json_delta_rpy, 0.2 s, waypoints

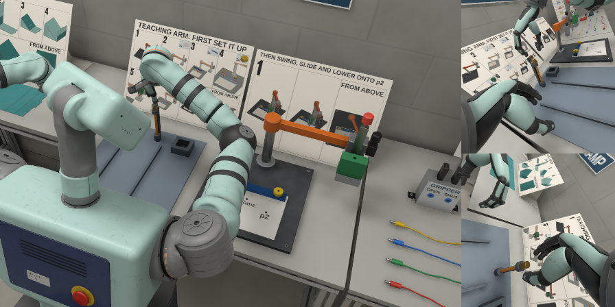R 567 117 1001, 9 -9 -99, 70 71 0, 36, tips 13 15 105, 18 64 105, 4 63 105. L 465 275 948, -26 -33 -91, -78 62 0, 44, tips 13 -11 104, 18 -68 106, 3 -68 105. Base. Camera -301 -386 1753, 69 20 -70, 33 -94 6

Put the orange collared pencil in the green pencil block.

{"right": {"position": {"x": 0.3, "y": 1.1, "z": -0.5}, "rotation": {"roll": -0.1, "pitch": 0.1, "yaw": 0.0}, "grip": 0.43, "thumb": {"thumb_x": 0.0, "thumb_y": -0.4, "thumb_z": 0.0}, "index": {"index_x": 0.8, "index_y": -0.5, "index_z": 0.0}, "middle": {"middle_x": 0.0, "middle_y": 0.7, "middle_z": 0.1}}, "left": {"position": {"x": 0.6, "y": 0.9, "z": -0.7}, "rotation": {"roll": -0.1, "pitch": 0.1, "yaw": 0.1}, "thumb": {"thumb_x": 0.1, "thumb_y": 0.4, "thumb_z": 0.2}, "index": {"index_x": 0.0, "index_y": -0.5, "index_z": 0.0}, "middle": {"middle_x": 0.1, "middle_y": -0.9, "middle_z": 0.1}}, "base": {"forward": -0.2, "left": -1.1, "turn_left": 0.0}}
